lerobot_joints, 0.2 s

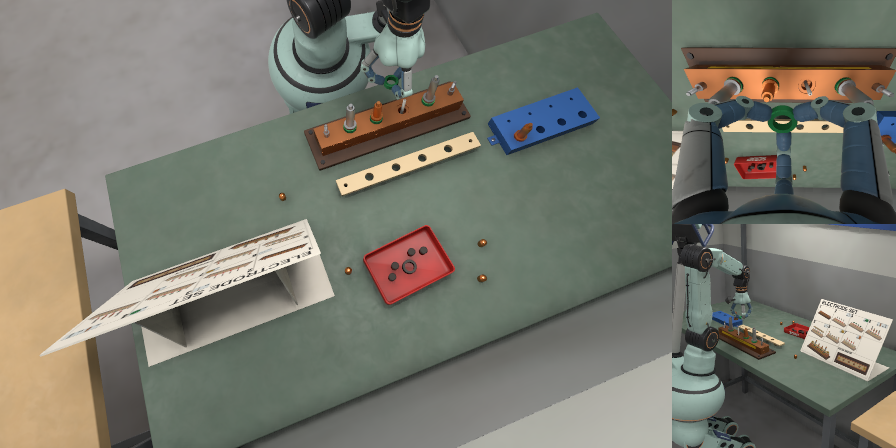R joints -28 -20 127 -6 64 -39, 234 113 154, 0 -1 -100, 35 94 -1, 26, tips 0 -23 132, 18 9 132, -17 10 132. Torso joints 166. Base. Camera 716 -91 760, -30 4 -95, 19 98 -2
{"j1.pos": -27.9, "j2.pos": -20.3, "j3.pos": 127.0, "j4.pos": -6.4, "j5.pos": 64.0, "j6.pos": -39.3, "grip.pos": 18, "thumb_x.pos": 0.0, "thumb_y.pos": -23.0, "thumb_z.pos": 131.5, "index_x.pos": 18.2, "index_y.pos": 9.2, "index_z.pos": 131.8, "middle_x.pos": -17.0, "middle_y.pos": 9.7, "middle_z.pos": 131.7, "t1.pos": 165.8, "forward.pos": 0.0, "left.pos": 0.0, "turn_left.pos": 0.0}

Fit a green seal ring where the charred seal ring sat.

{"j1.pos": -33.8, "j2.pos": -16.7, "j3.pos": 127.4, "j4.pos": -7.0, "j5.pos": 60.5, "j6.pos": -32.9, "grip.pos": 8, "thumb_x.pos": 0.0, "thumb_y.pos": -18.1, "thumb_z.pos": 128.9, "index_x.pos": 10.7, "index_y.pos": 4.9, "index_z.pos": 127.7, "middle_x.pos": -9.3, "middle_y.pos": 5.5, "middle_z.pos": 127.6, "t1.pos": 165.8, "forward.pos": 0.1, "left.pos": 0.2, "turn_left.pos": 0.0}
